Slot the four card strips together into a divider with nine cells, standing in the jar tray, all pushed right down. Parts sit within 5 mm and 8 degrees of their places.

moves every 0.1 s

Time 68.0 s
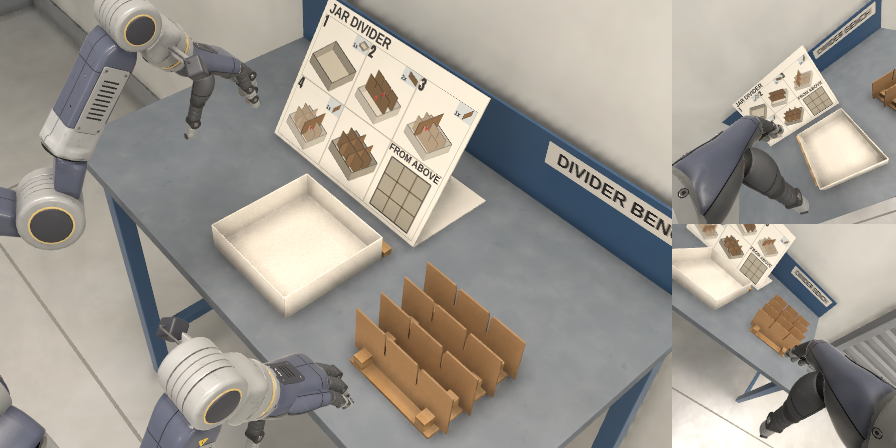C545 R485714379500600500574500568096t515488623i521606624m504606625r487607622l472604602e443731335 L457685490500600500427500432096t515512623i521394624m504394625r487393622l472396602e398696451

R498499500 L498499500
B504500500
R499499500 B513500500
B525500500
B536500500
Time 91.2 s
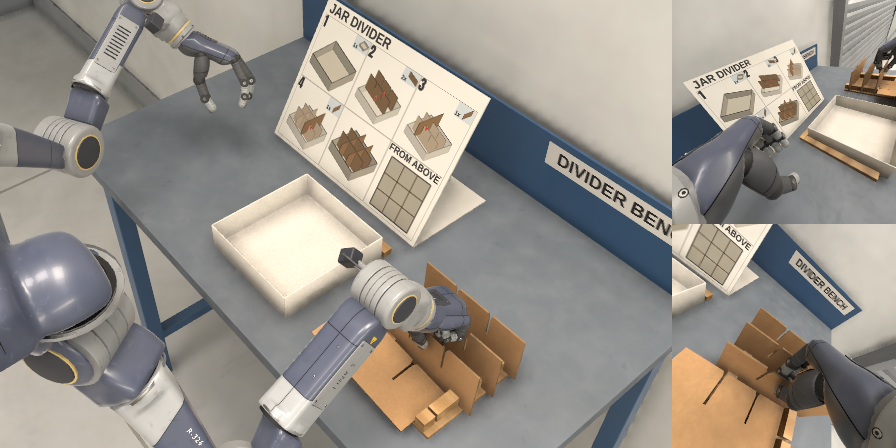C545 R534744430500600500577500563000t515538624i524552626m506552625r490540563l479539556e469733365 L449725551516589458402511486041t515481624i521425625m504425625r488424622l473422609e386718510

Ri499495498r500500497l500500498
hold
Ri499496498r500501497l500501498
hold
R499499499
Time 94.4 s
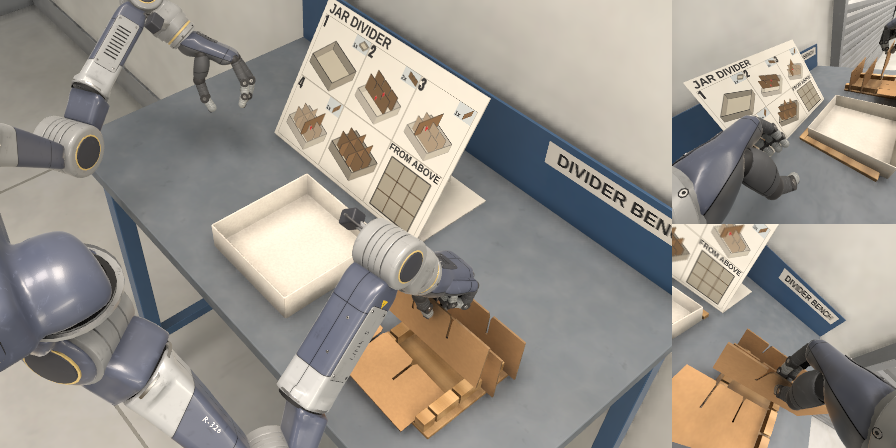C545 R535725430500600500577500563000t515538624i524552626m506552626r490542557l478541552e480723365 L449725551516589458402511486041t515481624i521425625m504425625r488424622l473422609e386718510

hold
hold
hold
R496499503
R493499507
R488498513
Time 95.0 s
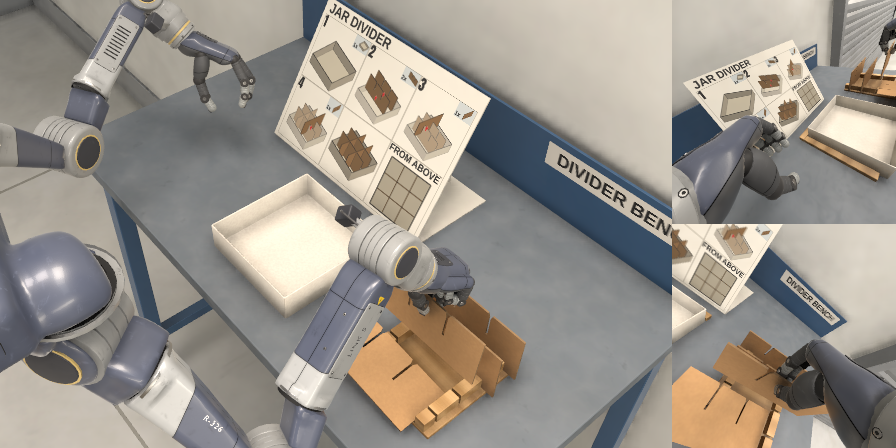C545 R533725432499600500577501563000t515538624i524552626m506552626r490542557l478541552e480724365 L449725551515589458402511486041t515481624i521425625m504425625r488424622l473422609e386718510

R484498517
R481498520
R480498521
R479498522e506497512
R480499523
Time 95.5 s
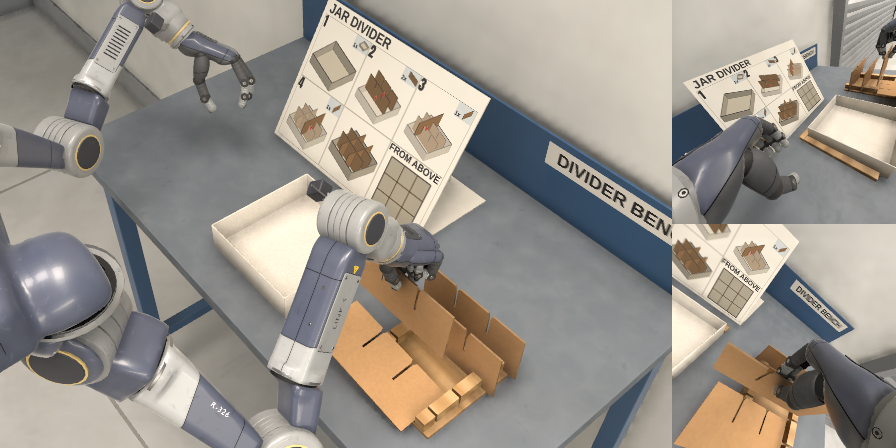C545 R523724444500600500577501563000t515538624i524552626m506552626r490542557l478541552e482724371 L449725551515589458402511486041t515481624i521425625m504425625r488424622l473422609e386718510

R480499523500500501500
R479499523
R479499522
R480499522
R480499522499500500500
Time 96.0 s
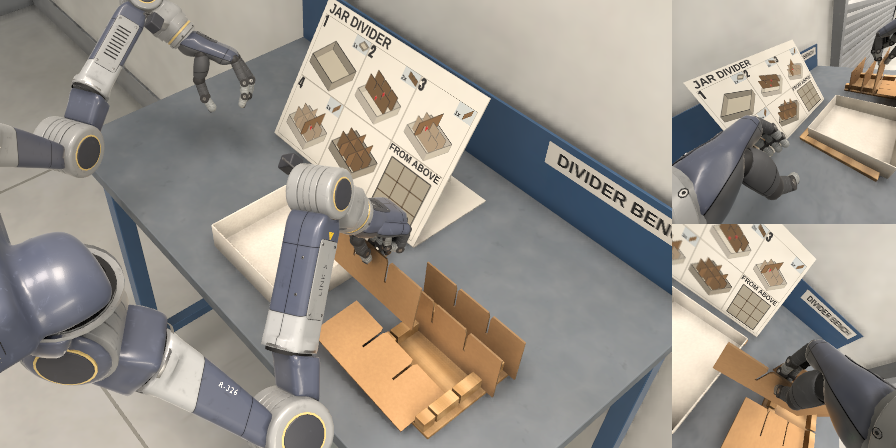C545 R512724457499600499577501563000t515538624i524552626m506552626r490542557l478541552e484723380 L449725551516589458402511486041t515481624i521425625m504425625r488424622l473422609e386718510

R480499522e505493518
R480498522
R480498521
R481499521
R483499522
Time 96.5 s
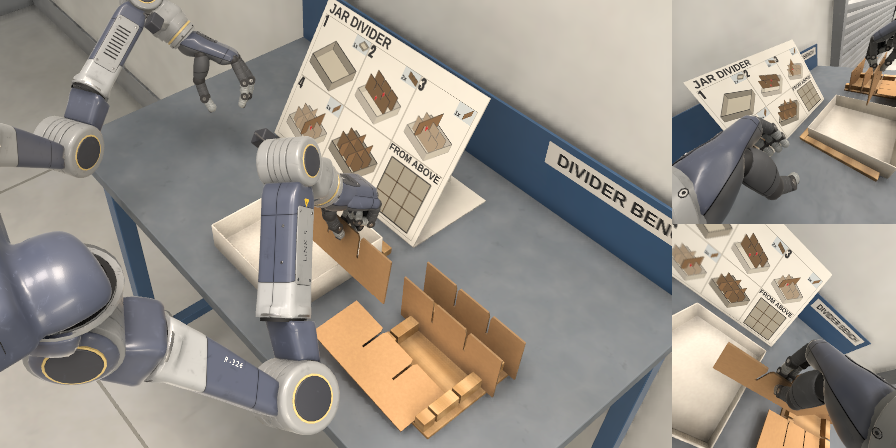C545 R502724469499600498577502563000t515538624i524552626m506552626r490542557l478541552e485720390 L449725551516589458402511486041t515481624i521425625m504425625r488424622l473422609e386718510

R485499524
R488500526
R490501527e502490521
R490501527
R490501527
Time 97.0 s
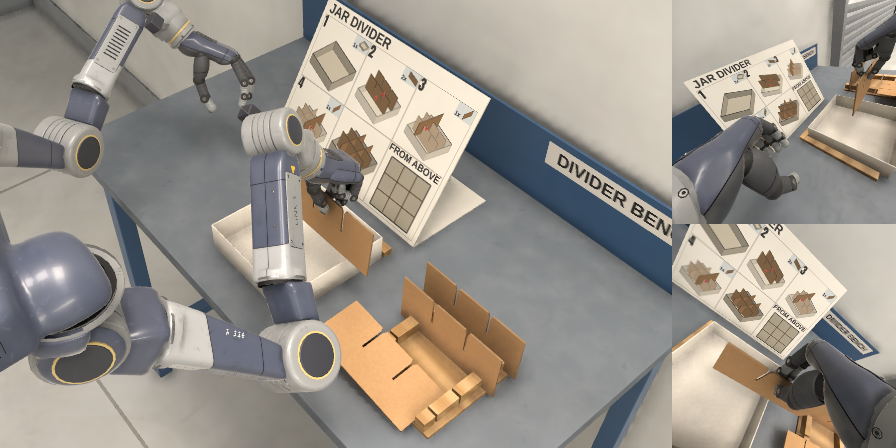C545 R496724484498600498577502563000t515538624i524552626m506552626r490542557l478541552e486716401 L449725551516589458402511486041t515481624i521425625m504425625r488424622l473422609e386718510

R489500527
R488502527
R488504525
R489506520
R490507515
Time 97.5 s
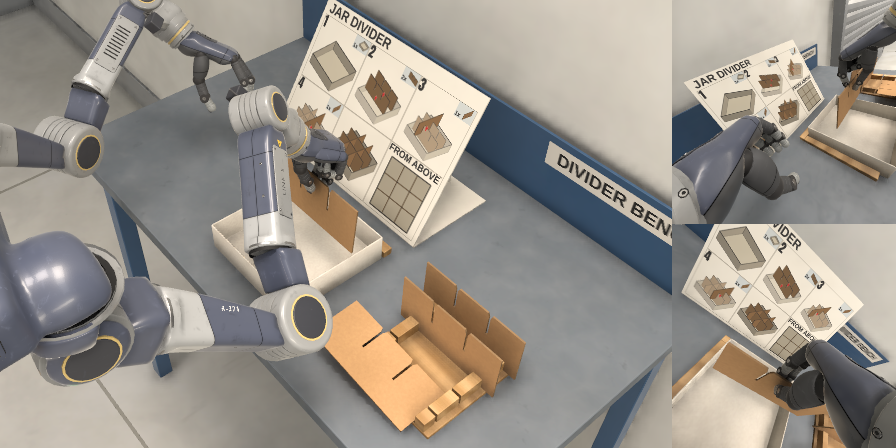C545 R491726497498600498577502563000t515538624i524552626m506552626r490542557l478541552e483712413 L449725551516589458402511486041t515481624i521425625m504425625r488424622l473422609e386718510

R493507510
R495506505
R497503501
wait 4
R500500498
hold
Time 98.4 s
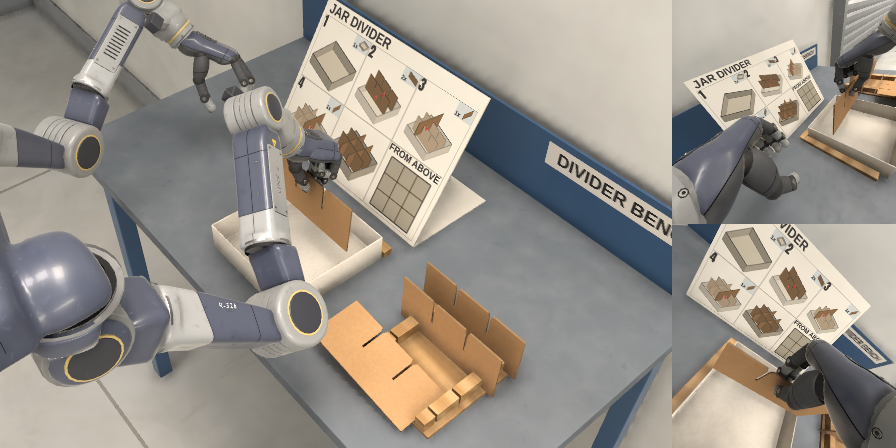C545 R489729500499600499577502563000t515538624i524552626m506552626r490542557l478541552e482713415 L449725551516589458402511486041t515481624i521425625m504425625r488424622l473422609e386718510

hold
hold
R500500498500500499500
R500501498500501498500
R499503498501502496500
R499504499501502495500e500500498
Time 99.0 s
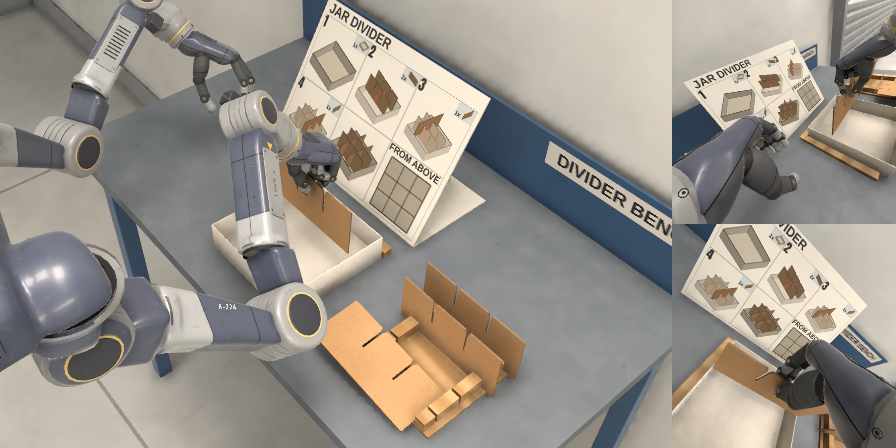C545 R489730500503600499578498562000t515538624i524552626m506552626r490542557l478541552e481714414 L449725551516589458402511486041t515481624i521425625m504425625r488424622l473422609e386718510

R499503499501501496500
R500501499501501497500
hold
hold
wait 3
R499500498
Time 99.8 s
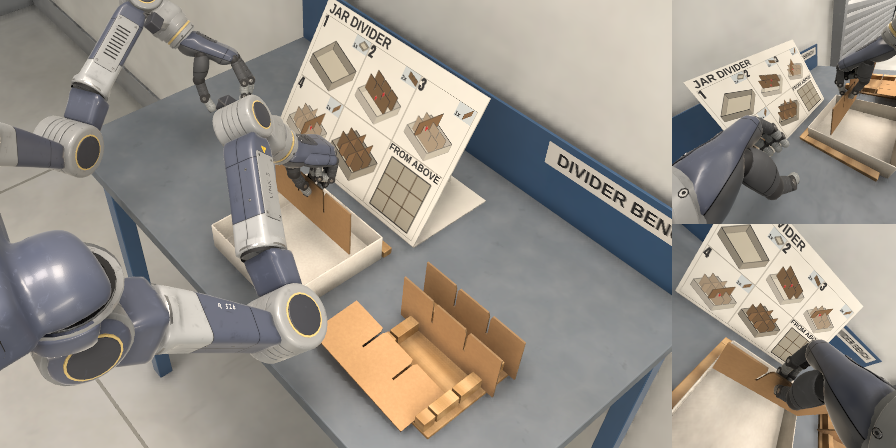C545 R489731500506600500579495561000t515538624i524552626m506552626r490542557l478541552e481714414 L449725551516589458402511486041t515481624i521425625m504425625r488424622l473422609e386718510

R499501499500500499500
R499502499
R499503499
R499504499
R500504499
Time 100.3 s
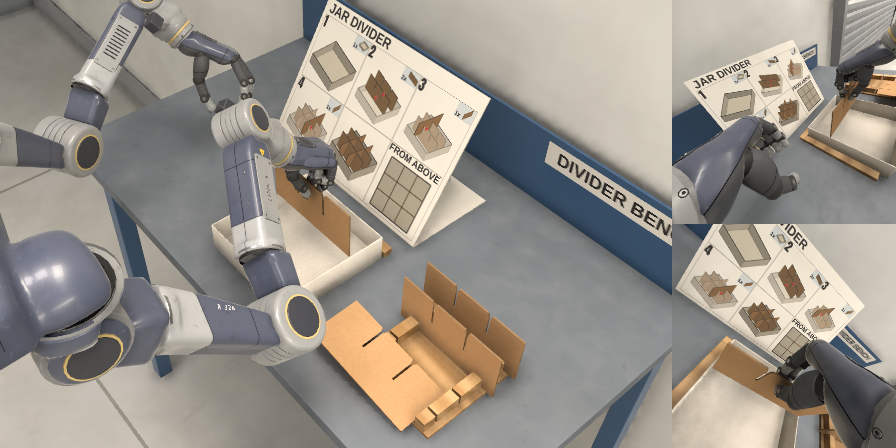C545 R489733500507600500579495561000t515538624i524552626m506552626r490542557l478541552e481715413 L449725551516589458402511486041t515481624i521425625m504425625r488424622l473422609e386718510

R500504498
R500503498
R499503499
R500502499
R500502499
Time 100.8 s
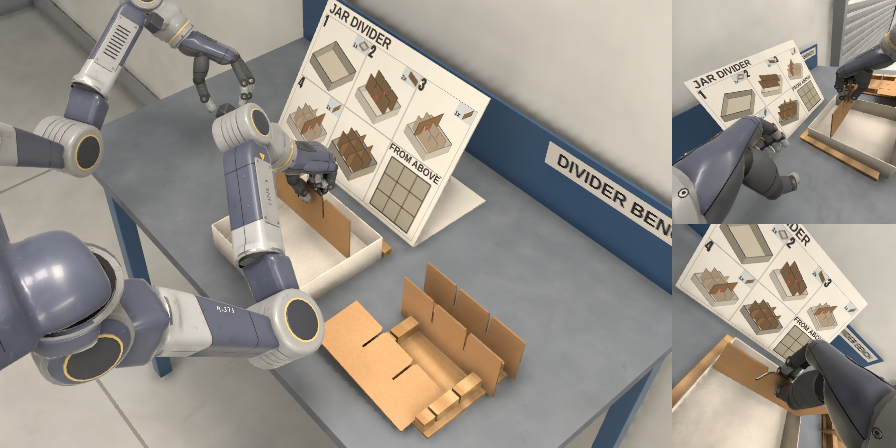C545 R489735500507600500579495561000t515538624i524552626m506552626r490542557l478541552e480716413 L449725551516589458402511486041t515481624i521425625m504425625r488424622l473422609e386718510

hold
R499500499
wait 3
R500500498
R500502498
R500504499
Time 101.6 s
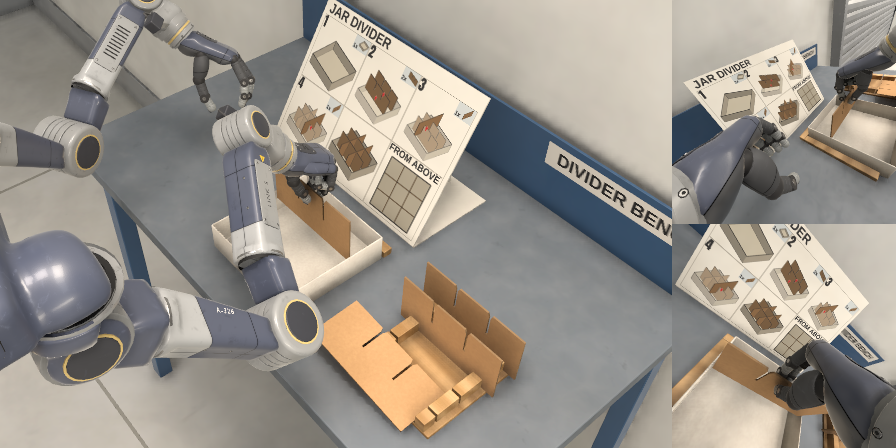C545 R489736500507600500579495561000t515538624i524552626m506552626r490542557l478541552e480716412 L449725551516589458402511486041t515481624i521425625m504425625r488424622l473422609e386718510

R500505499
R499505499
R499505499
R500505499
R500505498
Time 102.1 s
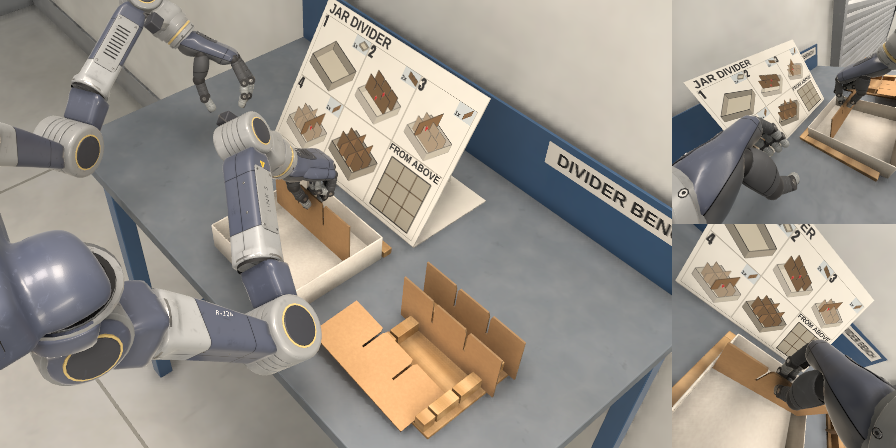C545 R489739500507600500579495561000t515538624i524552626m506552626r490542557l478541552e479717412 L449725551516589458402511486041t515481624i521425625m504425625r488424622l473422609e386718510

R500505498
R500505498
R500505498t502509497m500496498
R500505498
R500505499
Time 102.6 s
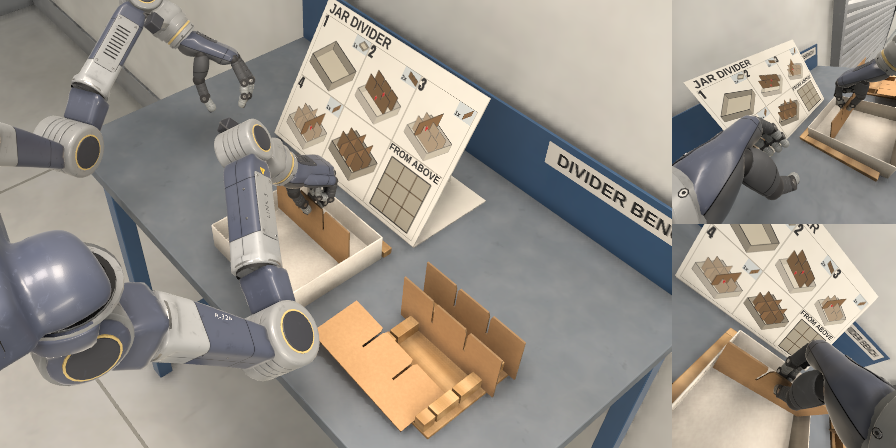C545 R489742500507600500579495561000t515538624i524552626m506552626r490542557l478541552e479719410 L449725551516589458402511486041t515481624i521425625m504425625r488424622l473422609e386718510

R500504499
R499503499
R500503499
R500502499
R500501499
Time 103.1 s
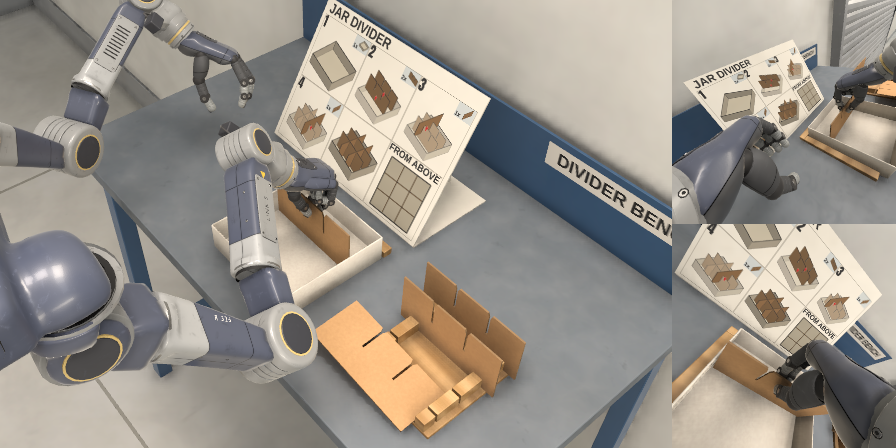C545 R489744500507600500579495561000t515538624i524552626m506552626r490542557l478541552e478720410 L449725551516589458402511486041t515481624i521425625m504425625r488424622l473422609e386718510

R500501498
R499501498
R499501499
R500501499
R500501499
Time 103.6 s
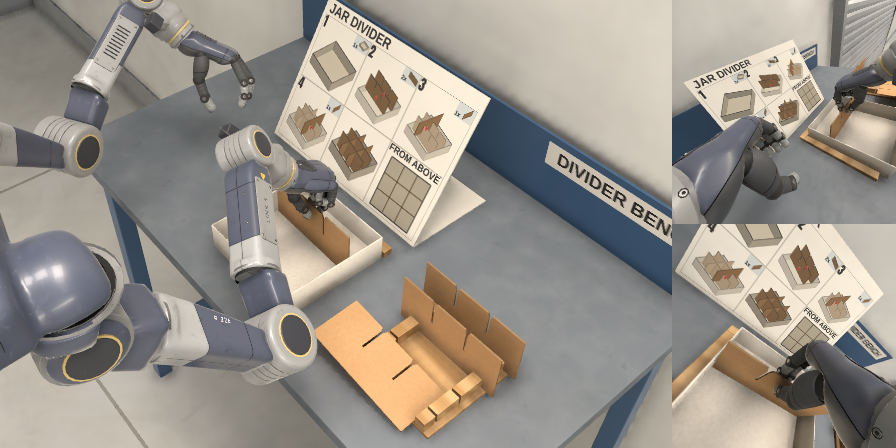C545 R489745500507600500579495561000t515538624i524552626m506552626r490542557l478541552e478720410 L449725551516589458402511486041t515481624i521425625m504425625r488424622l473422609e386718510

R500501499
hold
R500499499
hold
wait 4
R499500498t500506498i499497499m500497498
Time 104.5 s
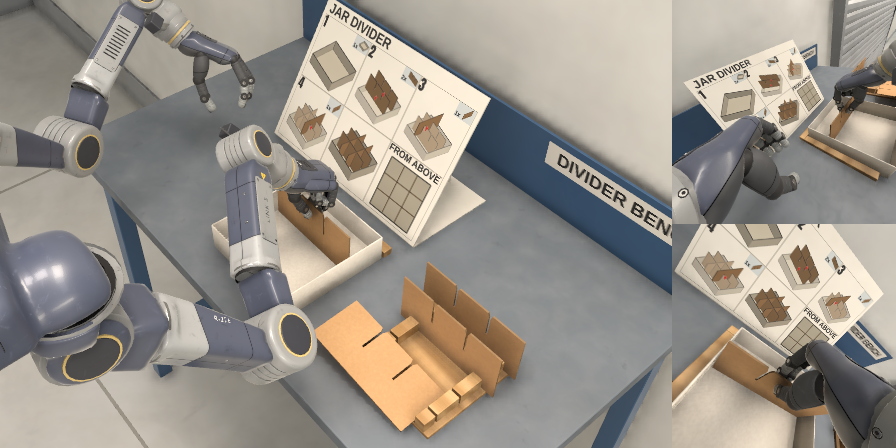C545 R489745500507600500579495561000t515538624i524552626m506552625r490542557l478541552e478720410 L449725551516589458402511486041t515481624i521425625m504425625r488424622l473422609e386718510

R498500498t500502500i500499500m500499500
R498500498t500499500i500501500m500501500
R498500498t500498500i500502500m500502500
R499500498t500497500i500506501m500504500
Rt500497500i500504500m500504500
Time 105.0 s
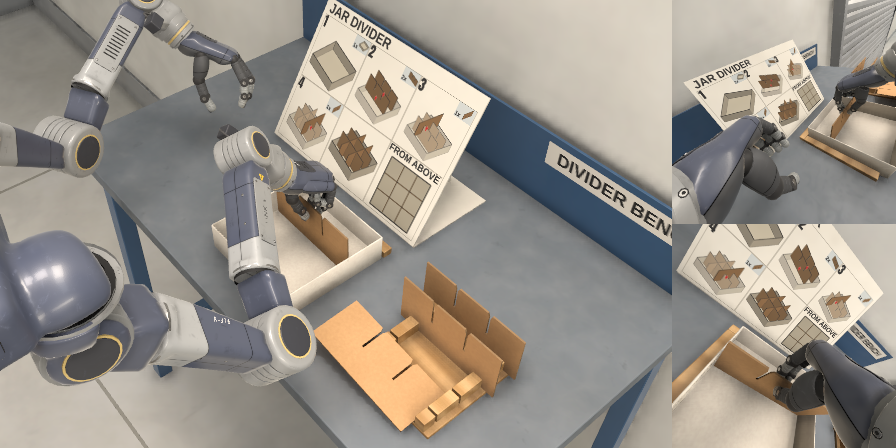C545 R489745500507600500579495561005t515535625i524556626m506555626r490542557l478541552e478721409 L449725551516589458402511486041t515481624i521425625m504425625r488424622l473422609e386718510

Rt500498500i500505500m500504500r500499502l500499501
Rt500501500i500502499r500499504
Rl501497503
Rt500501500l501499506
Rr500500502
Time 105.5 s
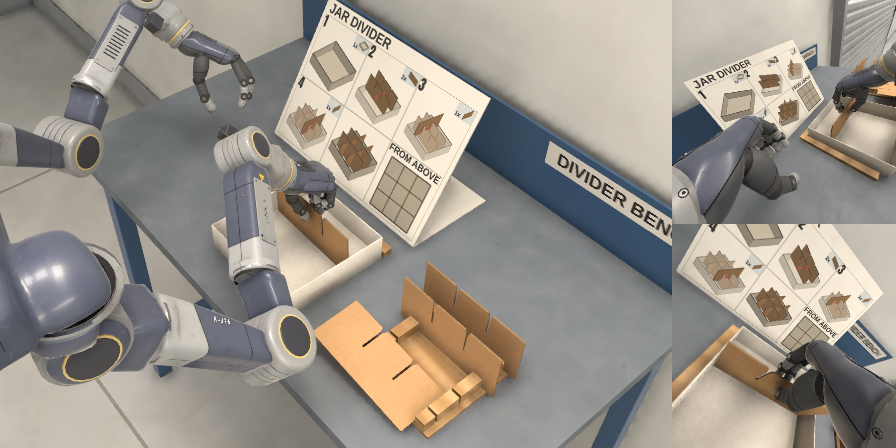C545 R489745499507600500579495561008t515535625i524558625m506558625r490541561l479539555e478721409 L449725551516589458402511486041t515481624i521425625m504425625r488424622l473422609e386718510

Rr500500502
Rl500500502
Rr500500502
hold
Rr500500502
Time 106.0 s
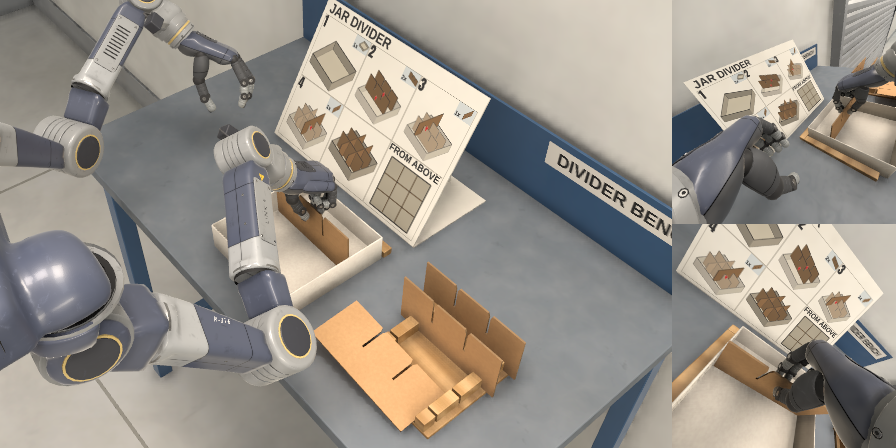C545 R489745500507600500579495561008t515535625i524558625m506558625r490541564l479539559e478721409 L449725551516589458402511486041t515481624i521425625m504425625r488424622l473422609e386718510

R500498499t500496500i500504500m500504500
R500492498t500495500i500505500m500505500
R500485498r500499501
R500475498
R500468497
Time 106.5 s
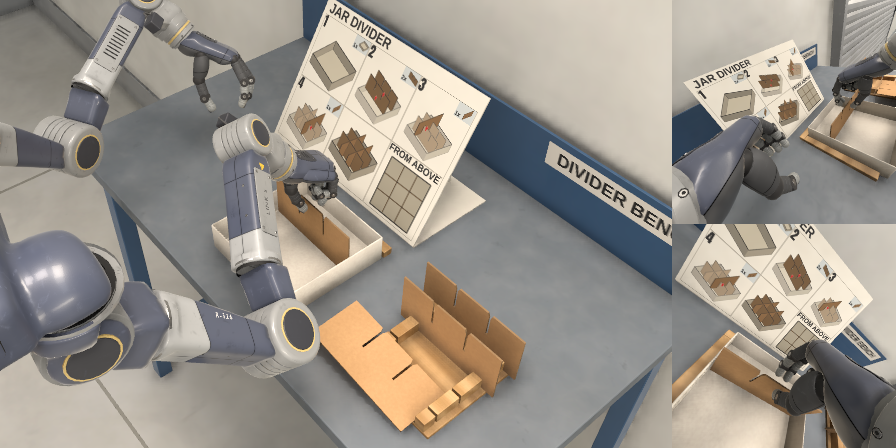C545 R489737499507600500579494561017t515530625i524563625m506563625r490540566l479539559e479718411 L449725551516589458402511486041t515481624i521425625m504425625r488424622l473422609e386718510

R507471489
R516480480
R524490472500500501500e511501478
R529496467500500502500
R531500466
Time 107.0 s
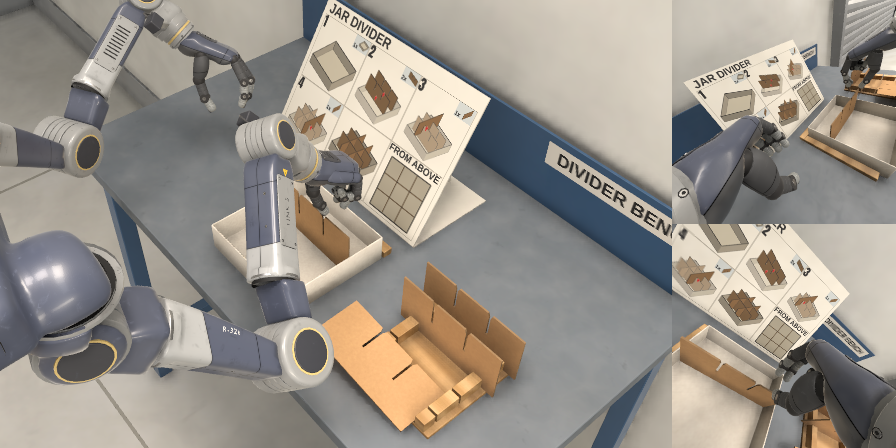C545 R498730488506600500579495561018t515530625i524563625m506563625r490540566l479539559e484717403 L449725551516589458402511486041t515481624i521425625m504425625r488424622l473422609e386718510

R530500466500499501500
R529499466500499501500e504504471
R529497466
R530497467500500501500
R530498467
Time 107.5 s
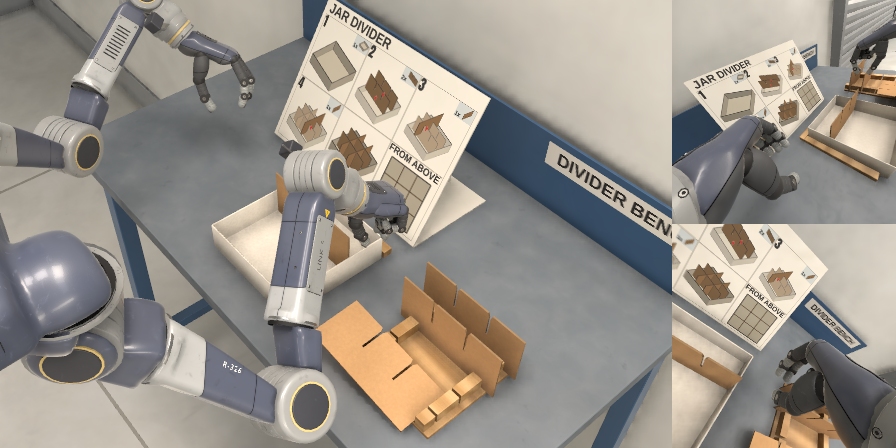C545 R516729468504600500578497562018t515530625i524563625m506563625r490540566l479539559e485721387 L449725551516589458402511486041t515481624i521425625m504425625r488424622l473422609e386718510

R530499466499500502500
R529500465e501500476
R529500465500499501500
R529499464
R530499465500500501500
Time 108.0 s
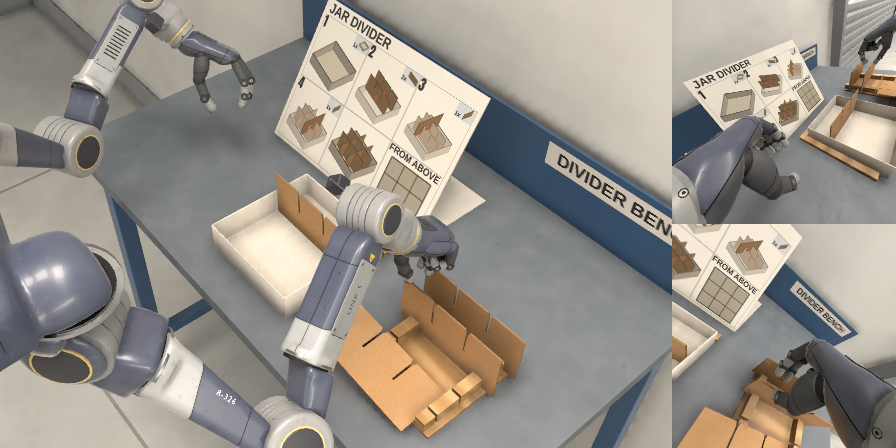C545 R533729449501600500578499563018t515530625i524563625m506563625r490540566l479539559e484722375 L449725551516589458402511486041t515481624i521425625m504425625r488424622l473422609e386718510

R529501466500500501500
R524505471
R518510478
R511510486500500500500e498501492
R506509492
